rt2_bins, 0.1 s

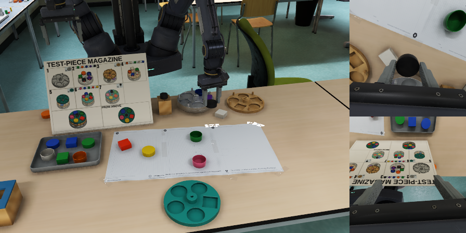R 345 -283 367, 0 0 -100, 0 -100 0, 110. L 502 257 96, 0 0 -100, 10 -99 0, 48. Base. Camera 1547 -141 722, -83 19 -53, 24 97 -3

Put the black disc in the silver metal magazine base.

0 128 128 128 128 128 128 0 112 124 129 128 129 120 149 128 128 128
